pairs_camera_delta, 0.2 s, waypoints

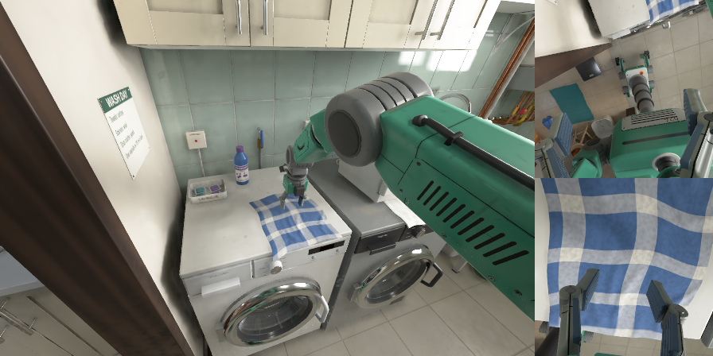R 92 100 735, -3 77 64, 97 -14 21, 60. L -136 -193 164, 0 85 53, 98 -9 15, 116. Base. Head -10 32. Camera 1393, 0 -85 -53

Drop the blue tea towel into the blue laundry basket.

R: position x=+1 y=+1 z=+1 | L: position x=+0 y=+0 z=+1 | base forward=+0 left=+0 turn_left=+0.0
